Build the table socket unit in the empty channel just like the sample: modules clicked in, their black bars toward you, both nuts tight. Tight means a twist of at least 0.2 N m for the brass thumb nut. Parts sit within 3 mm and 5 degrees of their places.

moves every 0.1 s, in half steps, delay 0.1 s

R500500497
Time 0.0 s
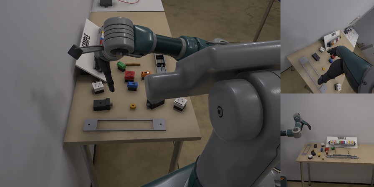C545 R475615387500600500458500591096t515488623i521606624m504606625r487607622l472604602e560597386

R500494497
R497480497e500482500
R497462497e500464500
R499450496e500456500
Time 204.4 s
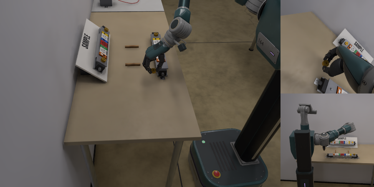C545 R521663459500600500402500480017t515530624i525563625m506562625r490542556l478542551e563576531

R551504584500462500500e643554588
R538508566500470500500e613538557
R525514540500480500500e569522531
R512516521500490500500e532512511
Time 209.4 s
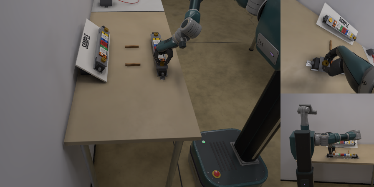C545 R531669478500600499406500535016t516531624i524563625m505561625r490543556l478542551e578590544

R503498497501604499500
R504498496501604499500
R504498496501604499500e446504441
R504498496501602496500e447468440
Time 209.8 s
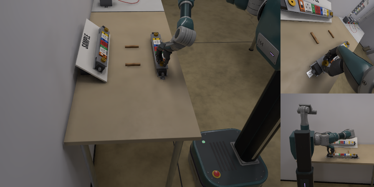C545 R531669478499600499456500590015t515531624i526562625m505561625r490543556l478542551e562594530

R504498496500602497500e459454451
R503496497500604500500
R503496497500602500500e490496487
R503496497499602499500e494492494
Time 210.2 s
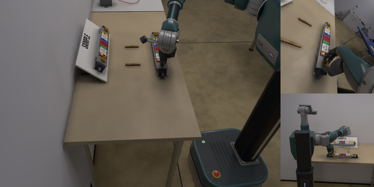C545 R532669477499600500531500595015t515531624i526562625m505560625r490543556l478542551e553589520

R503496497500602500500
R503496497500602500500
R503496497499602499500
R504496499499602499500e528506537
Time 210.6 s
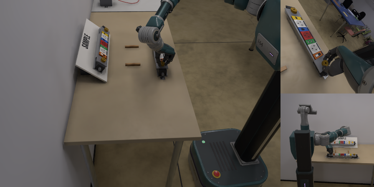C545 R532669477499600501588500547015t516531624i526562625m505560625r490543556l478542551e554589521

R504496499500602500500t503529488i495482493m501490495
R504496499500602500500
R503496500499602501500
R504496499499602501500
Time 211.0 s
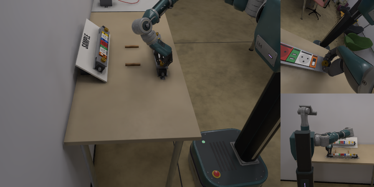C545 R531669477500600501596500472016t515530624i525562625m506560625r490543556l478542551e561591530

R504496499499602501500
R504496499500600500500t504530487
R504496499501600501500
R504498499500602503500
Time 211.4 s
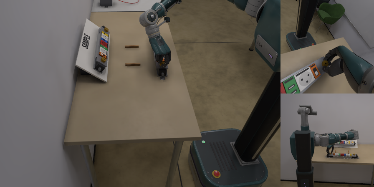C545 R531669477501600501551500414016t514530624i524561625m506560625r490543556l478542551e575592542

R506498500500602503500e578490541
R506498500499592501500
R504498499499580501500
R506498497500558503500
